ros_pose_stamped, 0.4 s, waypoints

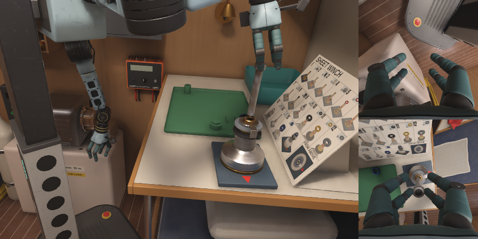R 349 -501 1194, 18 -20 -96, -75 -66 0, 34, tips 19 -25 131, 19 25 131, -19 19 131, -19 -18 131. L 159 202 575, -20 2 -98, -90 -40 17, 46, tips 19 31 131, 19 -31 131, -19 -31 131, -19 31 131. Base. Camera -208 -857 1358, 56 68 -47, 79 -61 5
right_pose: {position: {x: 0.3486, y: -0.5010, z: 1.1941}, orientation: {x: 0.903, y: -0.407, z: 0.126, w: 0.056}}
right_gripper: {position: 0.0345}
right_thumb: {thumb_x: 0.0186, thumb_y: -0.0252, thumb_z: 0.1311}
right_index: {index_x: 0.0186, index_y: 0.0254, index_z: 0.1310}
right_middle: {middle_x: -0.0186, middle_y: 0.0193, middle_z: 0.1308}
right_ring: {ring_x: -0.0186, ring_y: -0.0179, ring_z: 0.1305}
left_pose: {position: {x: 0.1590, y: 0.2016, z: 0.5748}, orientation: {x: 0.831, y: -0.547, z: -0.090, w: 0.046}}
left_gripper: {position: 0.0464}
left_thumb: {thumb_x: 0.0186, thumb_y: 0.0312, thumb_z: 0.1313}
left_index: {index_x: 0.0186, index_y: -0.0313, index_z: 0.1310}
left_middle: {middle_x: -0.0186, middle_y: -0.0313, middle_z: 0.1310}
left_ring: {ring_x: -0.0186, ring_y: 0.0312, ring_z: 0.1310}
base: {forward: 0.0000, left: 0.0000, turn_left: 0.000}

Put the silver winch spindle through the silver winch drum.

right_pose: {position: {x: 0.3494, y: -0.5001, z: 1.1269}, orientation: {x: 0.903, y: -0.407, z: 0.123, w: 0.060}}
right_gripper: {position: 0.0342}
right_thumb: {thumb_x: 0.0186, thumb_y: -0.0254, thumb_z: 0.1311}
right_index: {index_x: 0.0186, index_y: 0.0251, index_z: 0.1310}
right_middle: {middle_x: -0.0186, middle_y: -0.0007, middle_z: 0.1228}
right_ring: {ring_x: -0.0186, ring_y: 0.0019, ring_z: 0.1217}
left_pose: {position: {x: 0.1589, y: 0.2015, z: 0.5748}, orientation: {x: 0.831, y: -0.547, z: -0.090, w: 0.046}}
left_gripper: {position: 0.0465}
left_thumb: {thumb_x: 0.0186, thumb_y: 0.0314, thumb_z: 0.1313}
left_index: {index_x: 0.0186, index_y: -0.0309, index_z: 0.1316}
left_middle: {middle_x: -0.0186, middle_y: -0.0309, middle_z: 0.1316}
left_ring: {ring_x: -0.0186, ring_y: 0.0316, ring_z: 0.1316}
